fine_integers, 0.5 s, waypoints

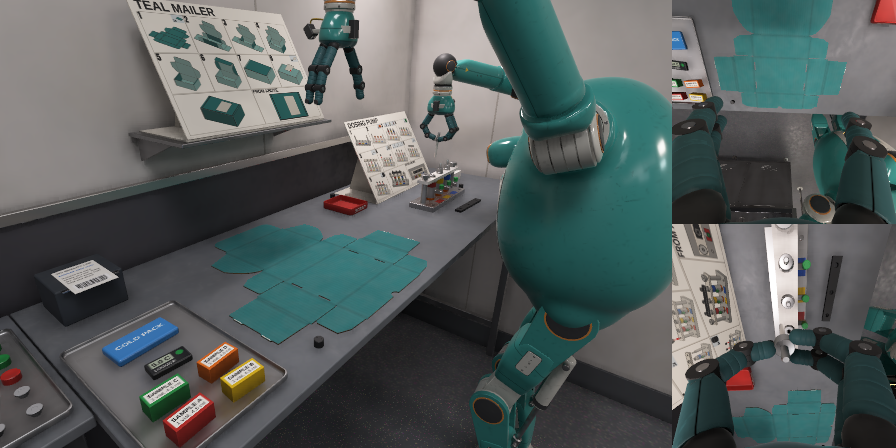R 444 -219 212, 0 -2 -100, -100 -1 0, 12, tips 0 -17 129, 12 13 131, -12 12 131. L 395 378 398, 1 1 -100, 0 -100 -1, 126, tips 0 75 145, 12 -74 147, -12 -74 147. Base. Camera -129 1036 461, 58 -72 -38, -78 -63 0
44414,-21903,21237,22221,-22032,256,1220,0,-1650,12910,1151,1319,13119,-1151,1240,13091,39528,37810,39779,-31360,-10,-89,12610,0,7515,14544,1152,-7408,14653,-1152,-7408,14653,0,0,0

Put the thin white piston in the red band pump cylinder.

43744,-18335,17529,22234,-22030,179,0,0,-1043,12608,1151,626,12713,-1152,635,12693,39542,37816,39778,-31364,-12,-90,12610,0,7515,14544,1151,-7408,14653,-1151,-7408,14653,-1,1,-1
